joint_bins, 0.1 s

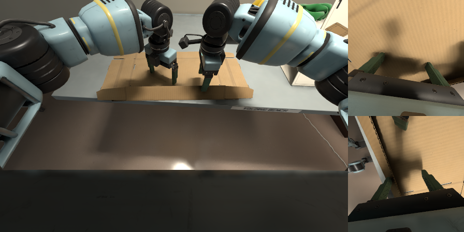R joints 119 25 -81 88 83 -96 -29, 571 -111 44, 4 0 -100, 100 1 4, 80. L joints 124 9 -94 62 -88 87 -163, 624 49 15, 1 0 -100, -58 -82 0, 110. Torso joints 304. Base. Head 0 60. Camera 210 0 387, 50 0 -87, 0 -100 0

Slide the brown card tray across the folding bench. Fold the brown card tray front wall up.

127 128 126 126 127 131 126 184 127 128 128 127 128 128 127 255 129 128 128 128 128 128
